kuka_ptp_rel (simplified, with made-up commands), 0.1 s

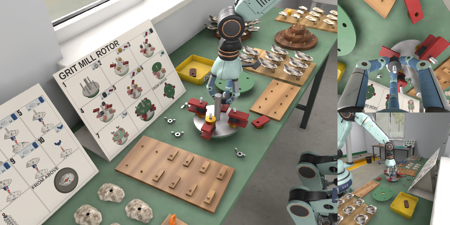R joints -19 22 103 -3 45 -69, 442 162 828, 0 3 -100, 1 100 3, 25, tips 0 -18 146, 17 11 146, -19 11 146. Torso joints 155. Base. Camera 200 930 1441, 39 -66 -65, -88 -47 -6

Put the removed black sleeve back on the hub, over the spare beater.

PTP_REL {A1 0.04, A2 0.71, A3 0.29, A4 -0.08, A5 -0.99, A6 0.08}
GRIP(10.4)
